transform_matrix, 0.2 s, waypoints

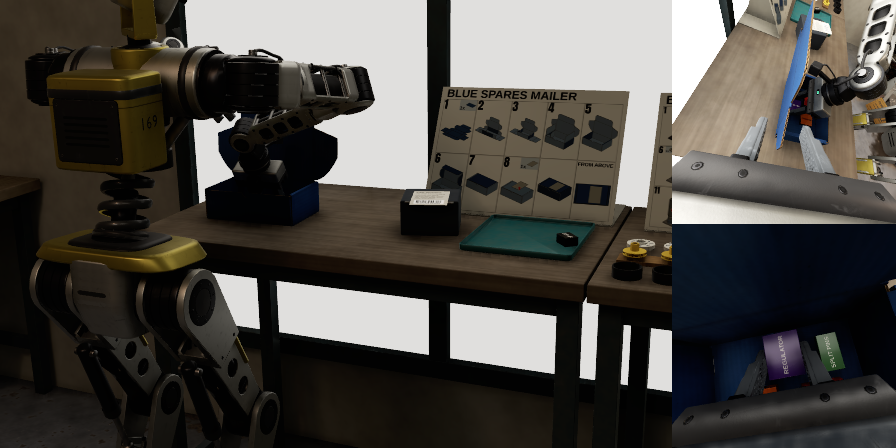R 477 -5 19, 50 1 -86, 3 -100 0, 44. L 534 145 210, -5 -71 -70, -100 -2 10, 46. Base. Camera -1333 -1031 541, 87 41 -27, 42 -91 -3
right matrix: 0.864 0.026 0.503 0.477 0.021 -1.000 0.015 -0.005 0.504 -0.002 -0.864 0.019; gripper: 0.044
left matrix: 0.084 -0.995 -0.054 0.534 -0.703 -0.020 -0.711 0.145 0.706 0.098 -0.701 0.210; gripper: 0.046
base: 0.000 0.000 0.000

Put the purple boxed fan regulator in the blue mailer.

right matrix: 0.865 0.026 0.502 0.477 0.022 -1.000 0.014 -0.006 0.502 -0.001 -0.865 0.018; gripper: 0.034
left matrix: 0.084 -0.995 -0.055 0.534 -0.703 -0.020 -0.711 0.145 0.706 0.098 -0.701 0.209
